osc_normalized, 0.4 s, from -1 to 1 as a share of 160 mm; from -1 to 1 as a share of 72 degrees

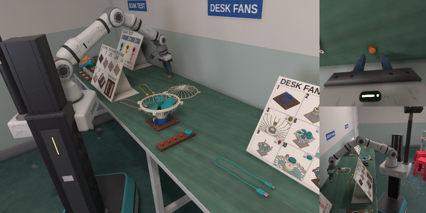R 539 -543 59, 11 -18 -98, 87 49 0, 43. Base. Camera -1034 -479 603, 89 2 -46, -4 -99 -11

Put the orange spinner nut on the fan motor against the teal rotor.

[0.003, -0.008, -0.198, -0.004, 0.005, 0.000, 0.22, 0.000, 0.000, 0.000]
